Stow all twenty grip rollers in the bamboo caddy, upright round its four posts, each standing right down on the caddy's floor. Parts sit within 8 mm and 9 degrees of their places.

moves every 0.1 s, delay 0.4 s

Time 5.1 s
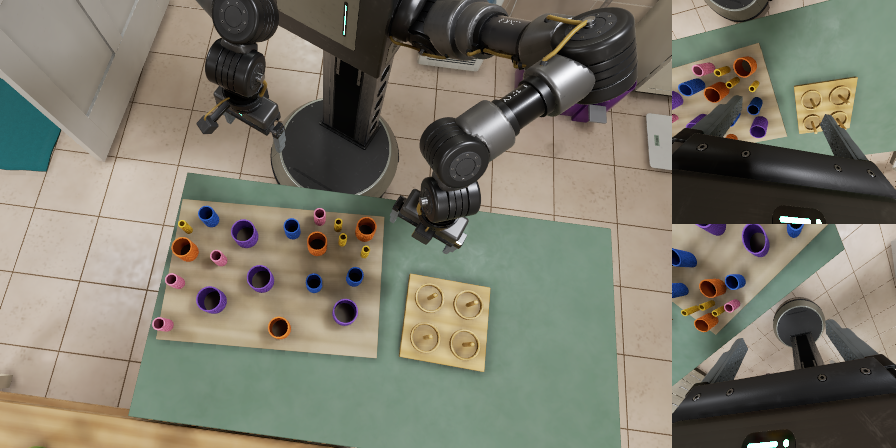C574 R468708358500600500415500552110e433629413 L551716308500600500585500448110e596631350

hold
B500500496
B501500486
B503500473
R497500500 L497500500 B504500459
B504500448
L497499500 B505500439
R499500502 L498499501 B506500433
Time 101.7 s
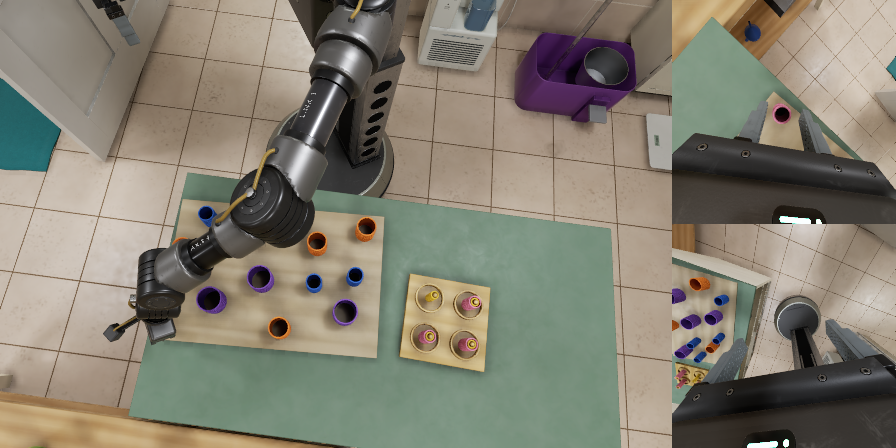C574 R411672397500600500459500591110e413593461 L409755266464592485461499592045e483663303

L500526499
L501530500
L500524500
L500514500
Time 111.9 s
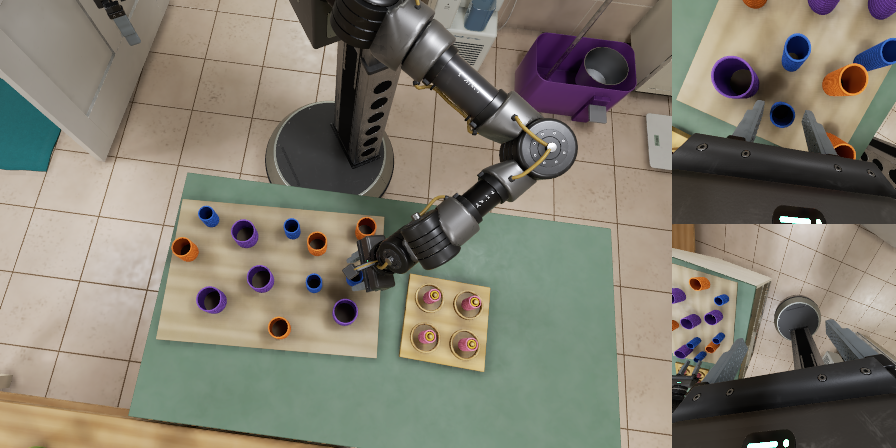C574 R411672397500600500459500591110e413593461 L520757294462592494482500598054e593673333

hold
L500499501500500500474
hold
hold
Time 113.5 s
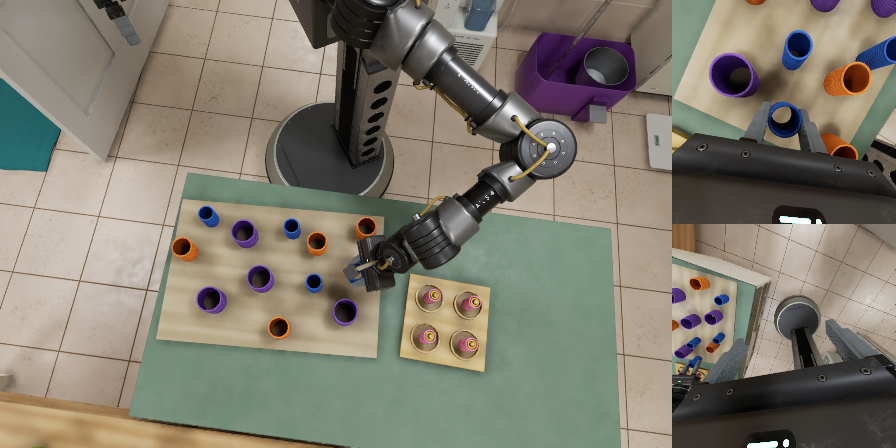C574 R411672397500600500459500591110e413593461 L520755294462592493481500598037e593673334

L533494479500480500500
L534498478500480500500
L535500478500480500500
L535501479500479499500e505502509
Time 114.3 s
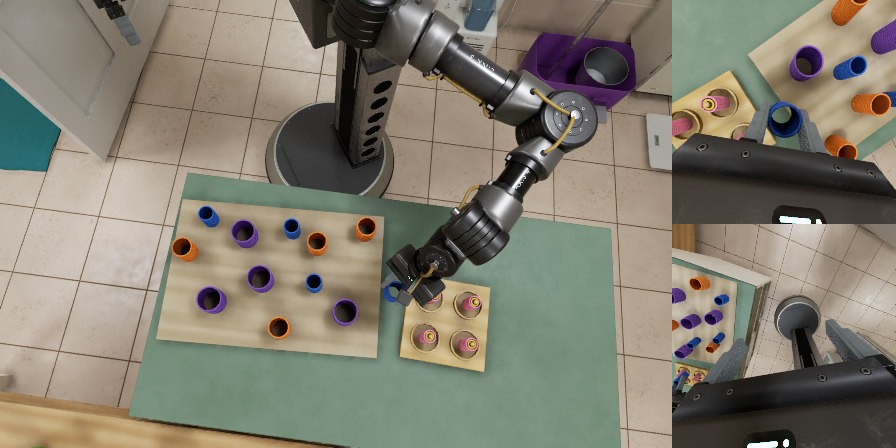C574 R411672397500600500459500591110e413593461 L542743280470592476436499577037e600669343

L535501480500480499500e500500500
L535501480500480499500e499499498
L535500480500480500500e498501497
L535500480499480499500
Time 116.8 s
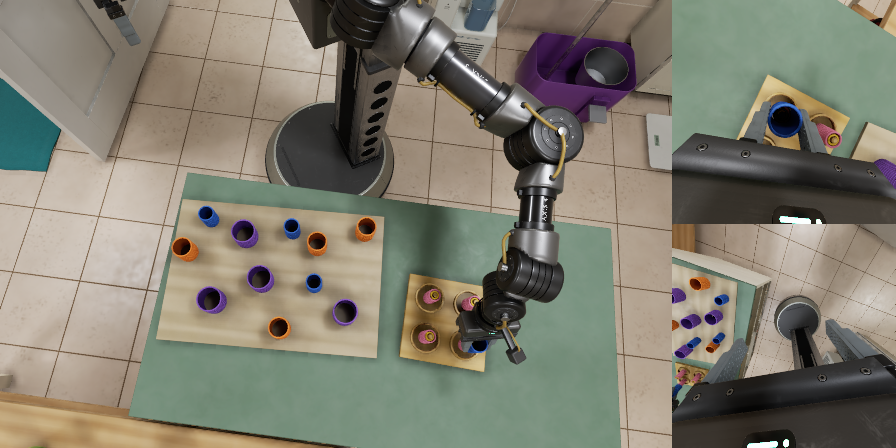C574 R411672397500600500459500591110e413593461 L586753254503592461400500491037e597674339

L500507501e498507500
Le499504500
hold
hold
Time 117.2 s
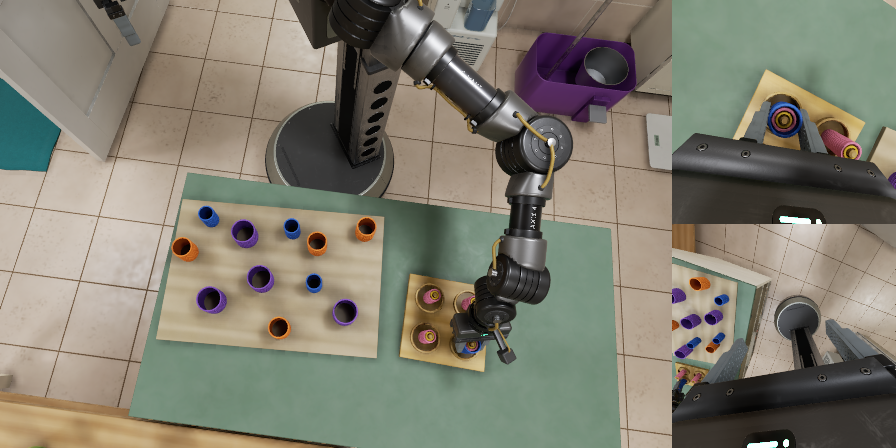C574 R411672397500600500459500591110e413593461 L586764254503592461400500492037e595679338

hold
L500500500500500500514
L500500500500500500512
hold
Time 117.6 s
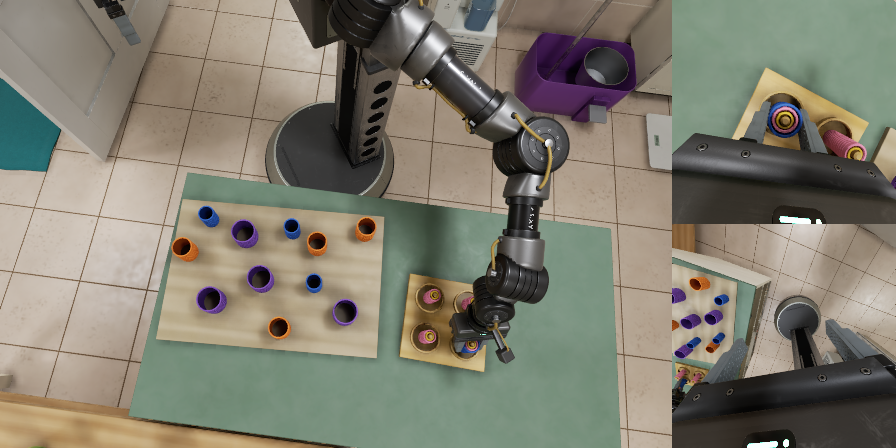C574 R411672397500600500459500591110e413593461 L586765254503592461400500492037e594681338

hold
hold
hold
hold
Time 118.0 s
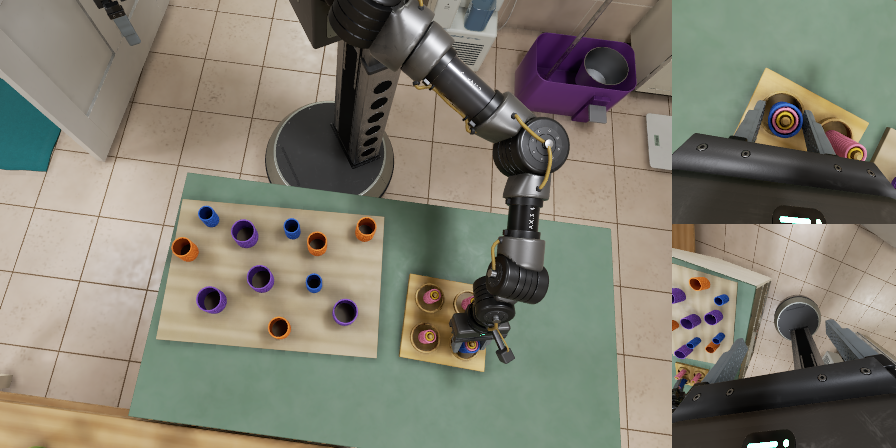C574 R411672397500600500459500591110e413593461 L586765254503592461400500492051e594681338

L500500501
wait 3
L500491500
L500481500
L500472500
L498468501500501500505
L490468504500505500500e506485503
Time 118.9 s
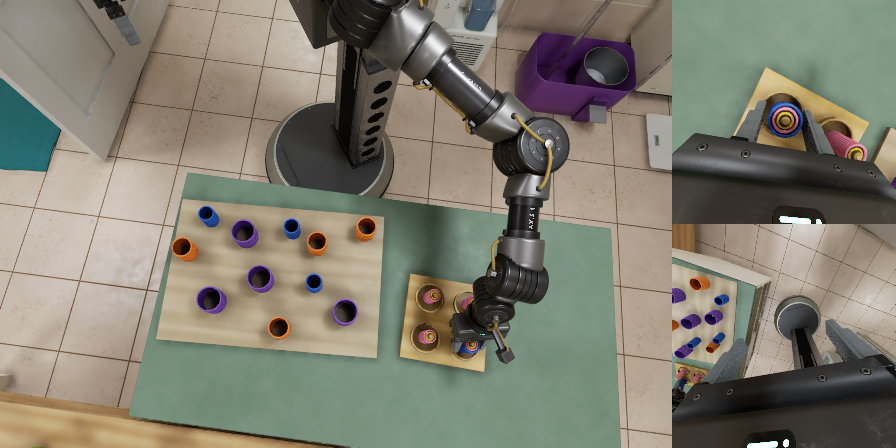C574 R411672397500600500459500591110e413593461 L586765254503592461400500492049e594681338

L480473508500510500500e506489505
L471482511500515500500e505493505
L465492513501518500500e503497504
L463498513500519500500
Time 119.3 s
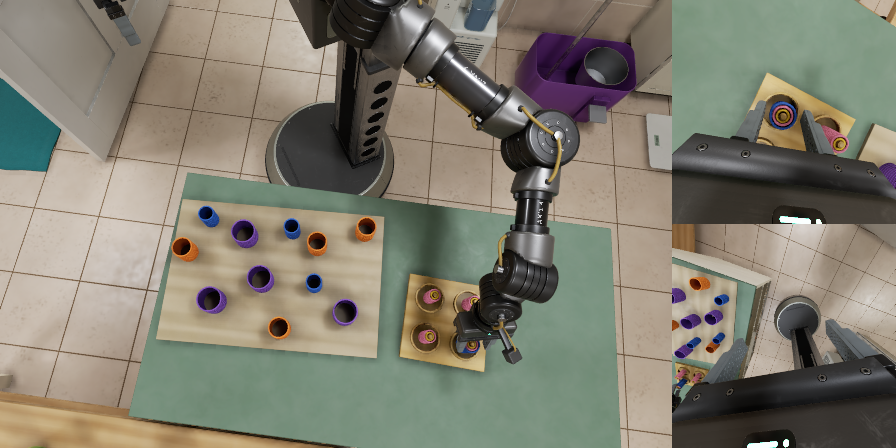C574 R411672397500600500459500591110e413593461 L586755254503592461400500492053e596675339

L461500514500519500500
L461501515500520501500
L461501514500520501500
L461501515500520500500e497502496
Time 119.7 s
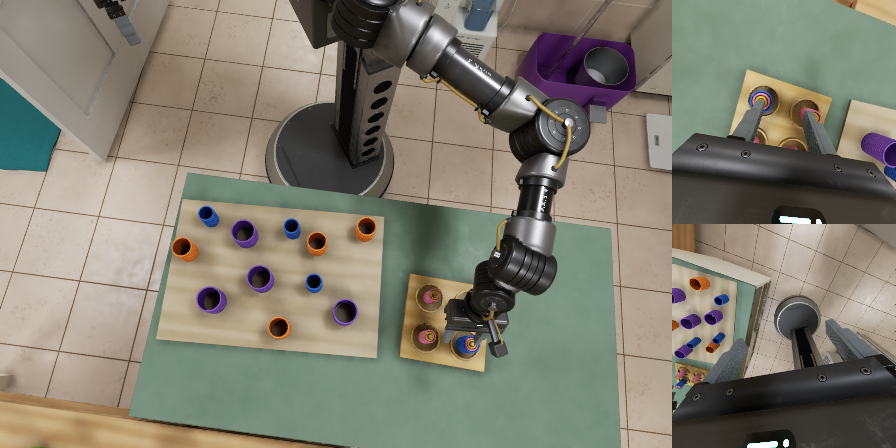C574 R411672397500600500459500591110e414593461 L575747258496592461401500511054e599672341

L462501515501520500500e495503493
L462501515501520501500
L462500515500519501500
L461500515500520500500
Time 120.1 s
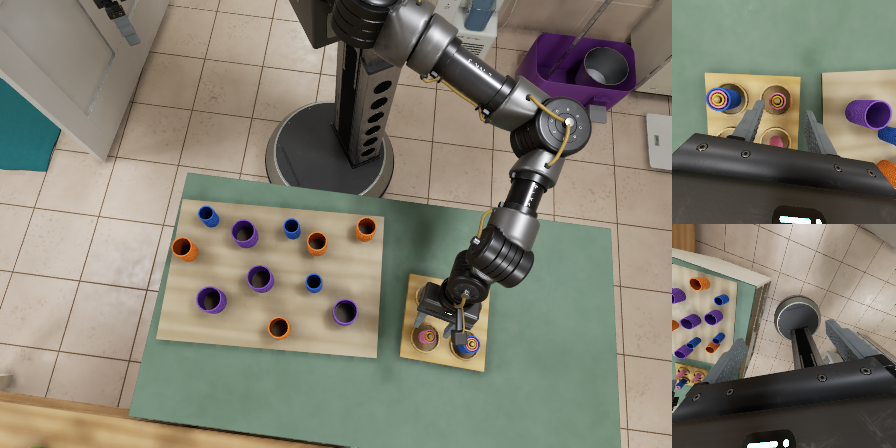C574 R411672397500600500459500591110e413593461 L559747264485592464408500538054e599671341

L462501516500520500500
L463501516500520500500e491501488
L462501516500520501500e489502486
L462500515501520501500e488499484
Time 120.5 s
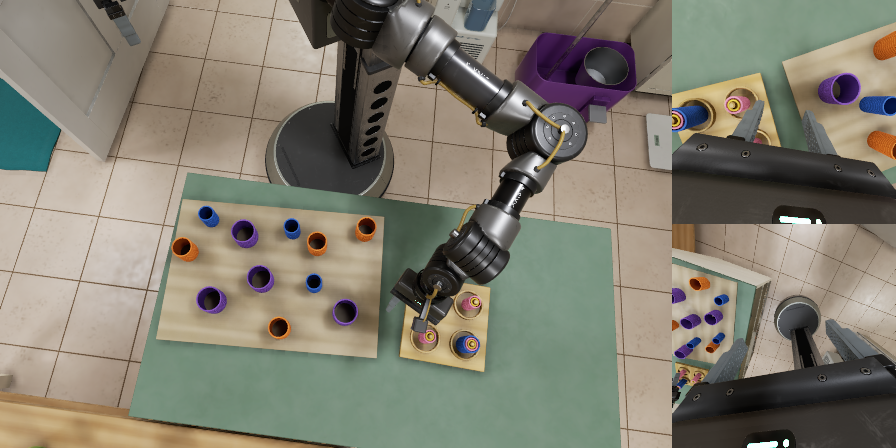C574 R411672397500600500459500591110e413593461 L543748270476592470422500562054e597672339

L462501515501520500500e486498482
L462502516500520500500
L463504516500519500500
L464507516500519500500
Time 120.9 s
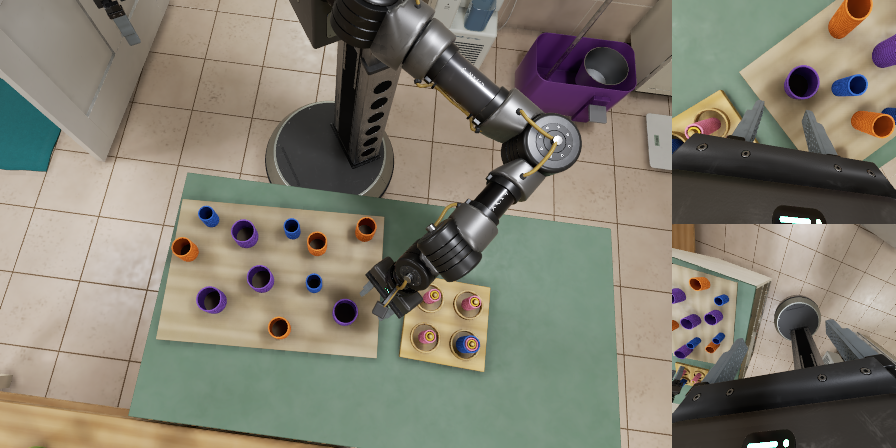C574 R411672397500600500459500591110e413593461 L528748277468592477443500582054e593671333

L466510515500520500500
L468511514500520501500e477498479
L473510512500519501500e479499482
L479508510500516501500
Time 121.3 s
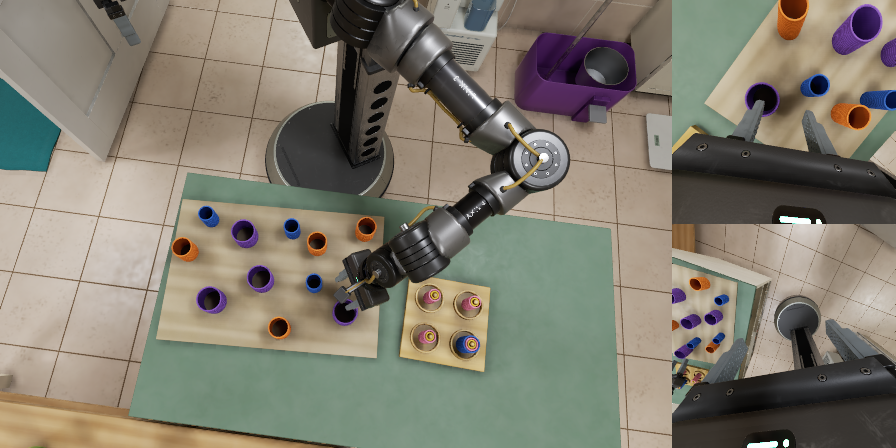C574 R411672397500600500459500591110e413593461 L512749283464592488468500595054e587670325

L486505507500513500500
L493502504500508500500
hold
hold
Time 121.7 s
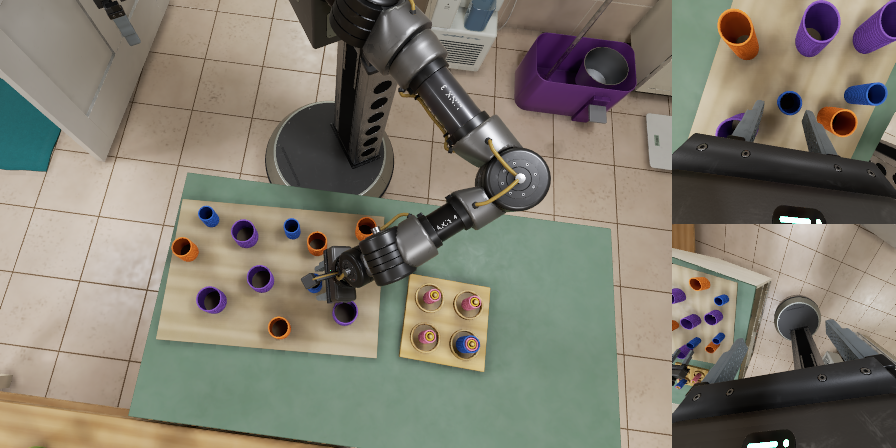C574 R411672397500600500459500591110e413593461 L499754289461592498495500600054e578668317

hold
L500514500e494494495
L500527500e486489489
L500530500e481488486
